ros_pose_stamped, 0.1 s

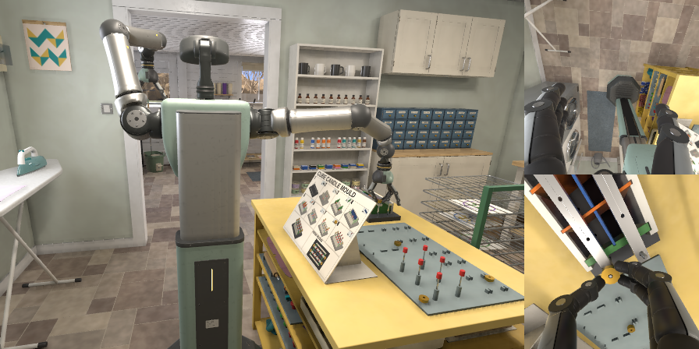R 85 -810 947, -1 -2 -100, -46 -89 2, 17, tips 0 -18 144, 23 13 145, 0 16 146, -23 78 145. L 509 226 1363, 0 0 -100, 0 -100 0, 126, tips 0 76 145, 23 -74 147, 0 -74 147, -23 -74 147. Base. Camera -1123 62 1432, 94 -23 -26, -23 -97 3
right_pose: {position: {x: 0.0855, y: -0.8096, z: 0.9471}, orientation: {x: 0.972, y: -0.237, z: -0.005, w: 0.010}}
right_gripper: {position: 0.0165}
right_thumb: {thumb_x: 0.0000, thumb_y: -0.0182, thumb_z: 0.1443}
right_index: {index_x: 0.0230, index_y: 0.0129, index_z: 0.1449}
right_middle: {middle_x: 0.0000, middle_y: 0.0161, middle_z: 0.1460}
right_ring: {ring_x: -0.0230, ring_y: 0.0779, ring_z: 0.1447}
left_pose: {position: {x: 0.5087, y: 0.2258, z: 1.3626}, orientation: {x: -1.000, y: 0.000, z: 0.000, w: 0.001}}
left_gripper: {position: 0.1261}
left_thumb: {thumb_x: 0.0000, thumb_y: 0.0757, thumb_z: 0.1449}
left_index: {index_x: 0.0230, index_y: -0.0741, index_z: 0.1465}
left_middle: {middle_x: 0.0000, middle_y: -0.0741, middle_z: 0.1465}
left_ring: {ring_x: -0.0230, ring_y: -0.0741, ring_z: 0.1465}
base: {forward: 0.0000, left: 0.0000, turn_left: 0.000}

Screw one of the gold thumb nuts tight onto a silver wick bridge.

right_pose: {position: {x: 0.0862, y: -0.8108, z: 0.9468}, orientation: {x: 0.976, y: -0.219, z: -0.004, w: 0.010}}
right_gripper: {position: 0.0176}
right_thumb: {thumb_x: 0.0000, thumb_y: -0.0190, thumb_z: 0.1442}
right_index: {index_x: 0.0230, index_y: 0.0139, index_z: 0.1449}
right_middle: {middle_x: 0.0000, middle_y: 0.0170, middle_z: 0.1460}
right_ring: {ring_x: -0.0230, ring_y: 0.0776, ring_z: 0.1449}
left_pose: {position: {x: 0.5086, y: 0.2255, z: 1.3627}, orientation: {x: -1.000, y: 0.000, z: 0.000, w: 0.001}}
base: {forward: 0.0002, left: -0.0001, turn_left: 0.000}
